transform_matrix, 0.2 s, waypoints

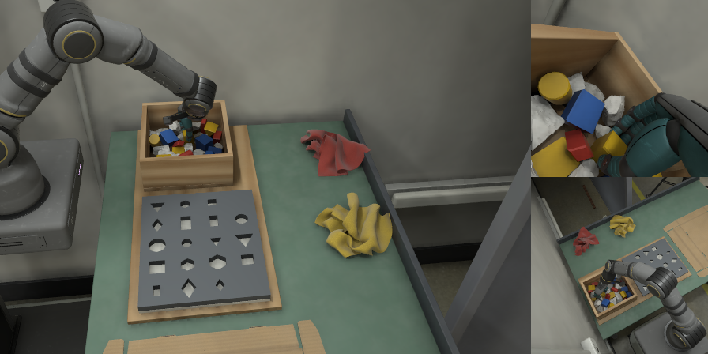R 432 232 60, 0 0 -100, -19 98 0, 20, tips 13 23 104, 18 56 105, 3 55 105. Base. Camera 421 -851 897, 15 72 -67, 99 -16 5
matrix: -0.981 -0.193 -0.002 0.432 -0.193 0.981 0.003 0.232 0.002 0.004 -1.000 0.060; gripper: 0.020; thumb: 0.013 0.023 0.104; index: 0.018 0.056 0.105; middle: 0.003 0.055 0.105
base: 0.000 0.000 0.000

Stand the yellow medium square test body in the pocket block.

matrix: -0.981 -0.193 -0.003 0.433 -0.193 0.981 0.004 0.228 0.002 0.004 -1.000 0.091; gripper: 0.005; thumb: 0.014 0.038 0.099; index: 0.018 0.046 0.102; middle: 0.003 0.051 0.103
